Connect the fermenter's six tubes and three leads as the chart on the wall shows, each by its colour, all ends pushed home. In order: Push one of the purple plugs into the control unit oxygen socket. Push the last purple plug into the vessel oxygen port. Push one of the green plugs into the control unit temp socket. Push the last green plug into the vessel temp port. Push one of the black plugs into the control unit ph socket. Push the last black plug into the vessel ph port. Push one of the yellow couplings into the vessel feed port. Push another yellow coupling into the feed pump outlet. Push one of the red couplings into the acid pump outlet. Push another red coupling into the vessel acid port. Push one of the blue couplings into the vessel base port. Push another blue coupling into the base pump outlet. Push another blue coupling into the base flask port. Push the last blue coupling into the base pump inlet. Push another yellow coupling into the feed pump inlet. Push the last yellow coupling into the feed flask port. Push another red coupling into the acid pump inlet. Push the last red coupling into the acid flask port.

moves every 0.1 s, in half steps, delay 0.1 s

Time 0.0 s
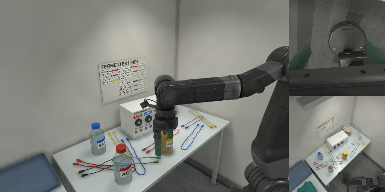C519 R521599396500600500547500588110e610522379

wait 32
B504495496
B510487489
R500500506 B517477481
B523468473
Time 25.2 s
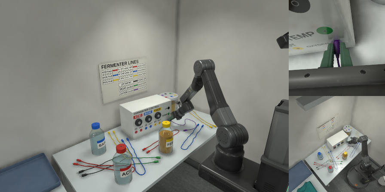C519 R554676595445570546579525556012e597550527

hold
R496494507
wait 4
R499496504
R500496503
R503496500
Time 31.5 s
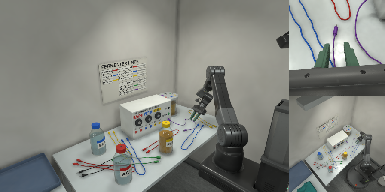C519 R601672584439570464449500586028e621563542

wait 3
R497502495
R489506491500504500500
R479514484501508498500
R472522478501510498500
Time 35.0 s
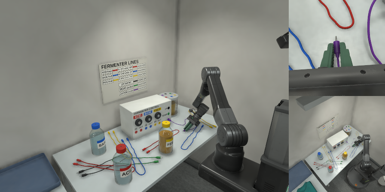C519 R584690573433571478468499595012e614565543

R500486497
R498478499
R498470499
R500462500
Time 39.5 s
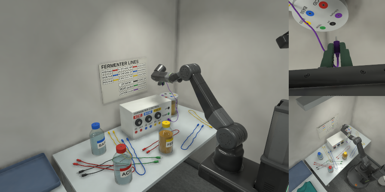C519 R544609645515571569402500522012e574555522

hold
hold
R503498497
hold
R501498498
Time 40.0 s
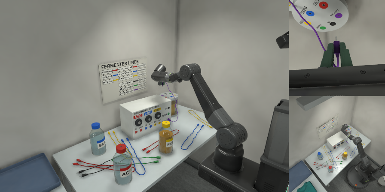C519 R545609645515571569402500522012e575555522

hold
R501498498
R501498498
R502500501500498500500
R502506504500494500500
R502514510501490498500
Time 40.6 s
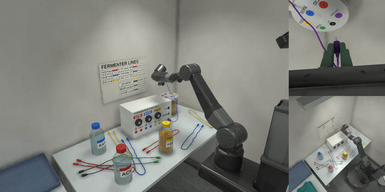C519 R545610646514571569402500520012e575556523

R504520514501488498500
R503526518502484501500
R503530521502482501500
R506532524502480501500
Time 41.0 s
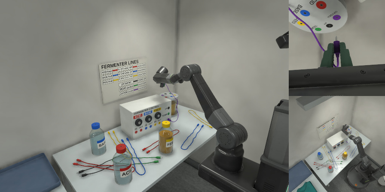C519 R545616650506571571400500509012e576557526

R504532525502480501500
R503530524503482500500
R501528523501482498500
R503528521500480500500
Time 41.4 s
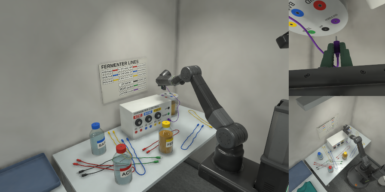C519 R546623656496570571400500494012e578561530

R503530521502480501500
R503526518502484501500
R501522514500486500500
R501516508501490498500
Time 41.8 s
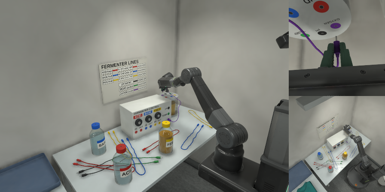C519 R546629661486570570402500481012e579564534

R502508504503494500500
R500502500
hold
hold
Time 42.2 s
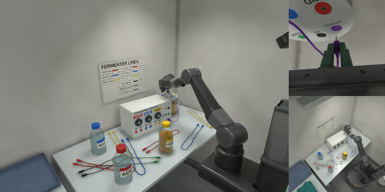C519 R546631662485569571402500478012e580565535

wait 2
R500502497
R500508497
R498510496
R498510496
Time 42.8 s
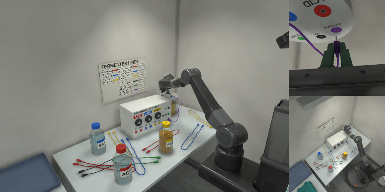C519 R546633662485569571402500478012e580566535

R497510497
R497508497
R498502499
hold
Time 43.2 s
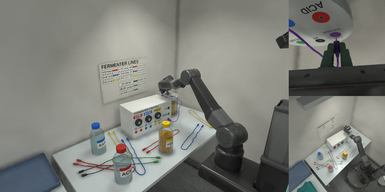C519 R546635662485569571402500478012e579566536

hold
hold
R500498497
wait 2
R501498496497498500500
R501498496496498499500
R503500497496500499500
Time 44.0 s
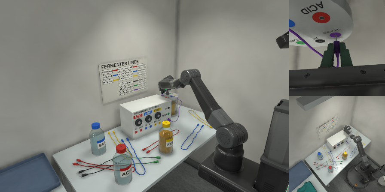C519 R546635662484570569403500478012e579567536

R501500496497500500500
hold
hold
hold
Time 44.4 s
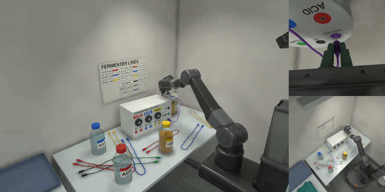C519 R546635661484571568403500478012e579567536

hold
hold
R500500500
hold
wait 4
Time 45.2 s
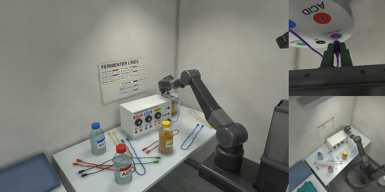C519 R546636662484571568403500478012e579567536

hold
R501500498
R501502498
R498504499
R497506497
R498508496
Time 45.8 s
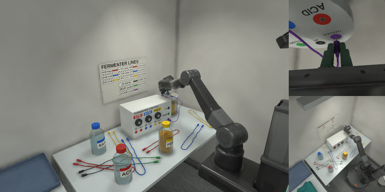C519 R546636662484571569403500478012e579568537

R498508496
hold
R498504496497500500500
hold
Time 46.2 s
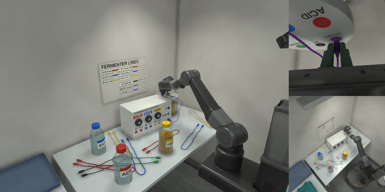C519 R546637662484571569402500478012e579568537

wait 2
R498504496
R498508496
R500512497
R500514497
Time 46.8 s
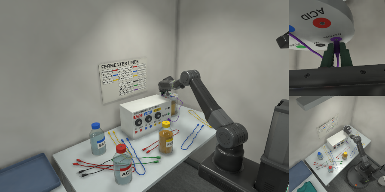C519 R546638662484571569402500478012e579568537

R500514497
R500516497
R500516497
hold
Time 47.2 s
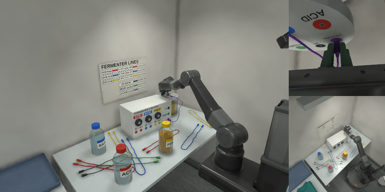C519 R546639662484571569403500478012e579569537

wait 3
R500504497
R500500497
R500496497
R500494497
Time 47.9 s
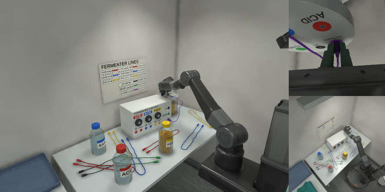C519 R546639662484571568403500478012e579569537

R500492497
hold
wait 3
R500496497
R500500497
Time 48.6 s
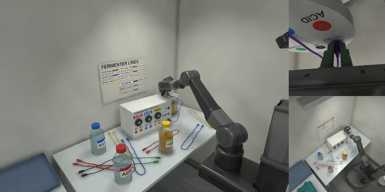C519 R546639662484572567403500478012e579569537

R500504497
R500508497
R500510497
R500514497
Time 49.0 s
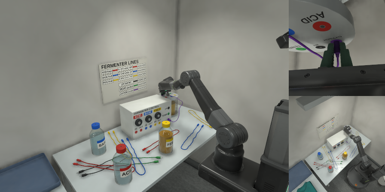C519 R546639662484571569403500478012e579569537

hold
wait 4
R500510497
R500506497
R500502497
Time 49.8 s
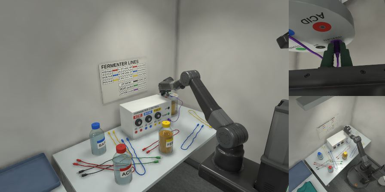C519 R546639662484571569403500478012e579569537

R500496497
R498494499
R498490499
hold
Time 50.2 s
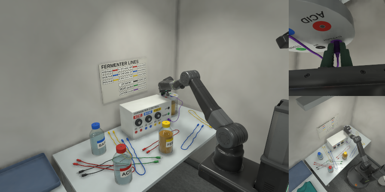C519 R546639662485572567402500478012e579569537

hold
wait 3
R500494497503500500515
R500496497
R500498497
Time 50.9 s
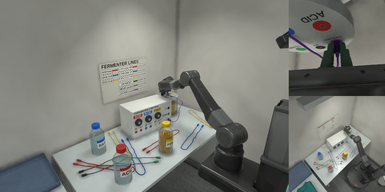C519 R546639662485572568402500478012e579569537

hold
hold
hold
hold
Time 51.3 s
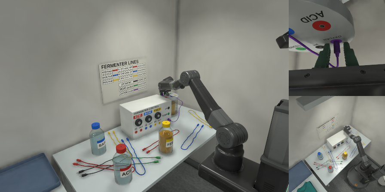C519 R546639662485572568402500478027e579569537

hold
R500494494
R499486492
R503474484
R506466478
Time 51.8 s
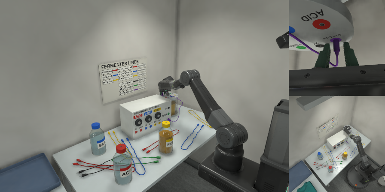C519 R546636660485572568402500478027e579567536

R505458473
R504456471
R505454473
R507454474
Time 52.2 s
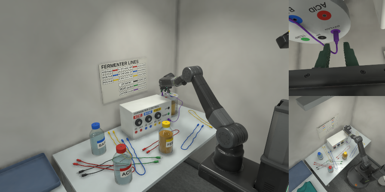C519 R547627655484571568402500478027e581559530

R507458474
R506464476
R503474484
R501484490
